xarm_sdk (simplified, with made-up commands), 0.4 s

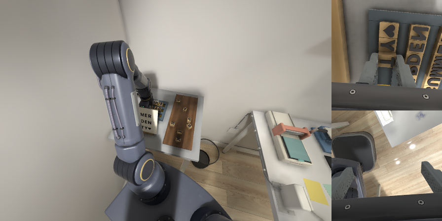R 296 -419 1234, 0 0 -100, 0 -100 0, 110. L 365 432 845, 0 0 -100, 93 37 -1, 27. Base. Head 36 52. Camera 32 44 1483, 50 36 -79, 59 -81 0
right.set_servo_cartesian([296.5, -419.3, 1234.5, -179.9, 0.1, 0.0])
right.set_gripper_position(850)
left.set_servo_cartesian([364.6, 432.3, 845.0, -179.7, 0.1, 111.6])
left.set_gripper_position(209)
base.move(0.0, 0.0, 0.0)
head.move(36.1, 51.9)

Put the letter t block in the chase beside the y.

right.set_servo_cartesian([296.6, -419.4, 1234.4, -179.9, 0.1, 0.0])
left.set_servo_cartesian([363.9, 431.5, 837.2, -179.7, 0.1, 111.6])
left.set_gripper_position(171)
base.move(0.1, 0.0, 0.0)
head.move(36.0, 51.9)
